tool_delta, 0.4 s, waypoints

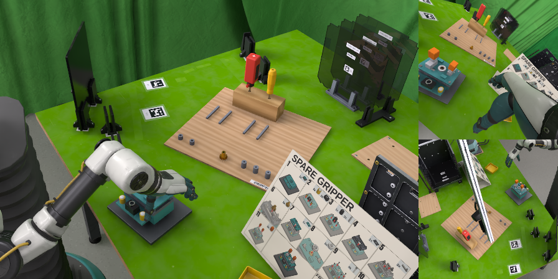R -80 860 743, 0 100 0, 71 0 71, 96, tips 15 -12 123, 21 106 124, 4 106 125, -13 107 122, -28 104 102. Base. Camera 1088, 2 66 75, 100 -3 0

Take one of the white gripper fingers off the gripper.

R499499501500500500500 B508591523
